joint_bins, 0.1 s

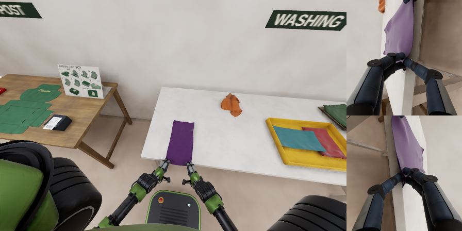R joints -35 -36 112 1 -48 16, 352 -59 14, 85 38 -37, 40 0 92, 0, tips 0 -10 147, 12 4 147, -12 7 149. L joints -28 -37 113 6 -47 7, 351 80 12, 85 -37 -37, -40 -1 -91, 0, tips 0 7 142, 12 -6 145, -12 -7 145. Torso joints 642. Base. Head 8 52. Camera 104 10 861, 61 9 -79, 14 -99 0

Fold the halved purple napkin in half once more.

129 128 129 128 127 127 0 128 128 128 128 128 128 128 128 128 130 128 131 130 124 126 0 128 128 128 128 128 128 128 128 128 128 128 128 128 128 128
